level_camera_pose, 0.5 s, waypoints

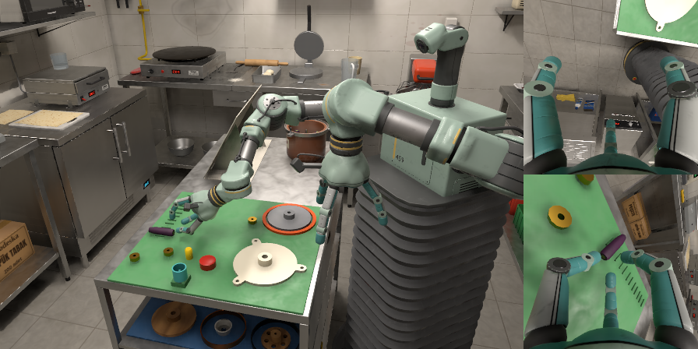R -271 715 1075, -78 62 14, -14 -39 91, 34, tips 0 -25 146, 22 13 146, -22 13 147. L 146 477 719, 0 100 0, -39 0 92, 142, tips 0 82 147, 71 -41 147, -71 -41 147. Base. Camera 779, -1 46 89, 100 3 0
R432679519422562514486461591034t500500500i500500500m500500500 L536619430500600500461500592142t500500500i500500500m500500500 B500500500

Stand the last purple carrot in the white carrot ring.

R424687521424562521493460592034
